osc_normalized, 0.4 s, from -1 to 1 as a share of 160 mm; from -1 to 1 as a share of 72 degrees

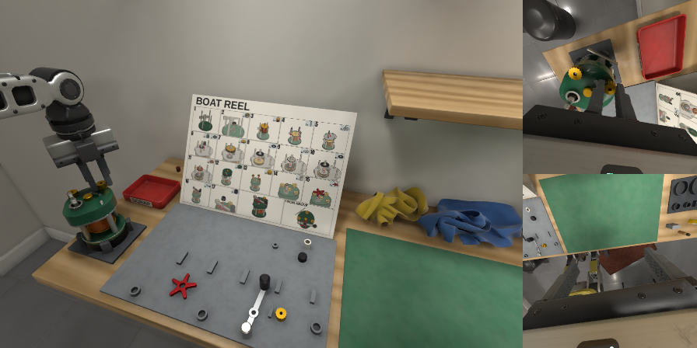R 369 -330 362, 0 0 -100, 0 -100 0, 110. L 481 468 138, 0 0 -100, 82 -57 0, 19. Base. Head 13 36. Camera 125 20 481, 79 18 -58, 23 -97 0

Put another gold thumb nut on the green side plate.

[0.000, 0.000, 0.000, 0.000, 0.000, 0.000, -1.00, 0.000, 0.000, 0.000, 0.001, -0.001, -0.669, 1.00, 0.000, 0.000, 0.000, 0.000, 0.000]
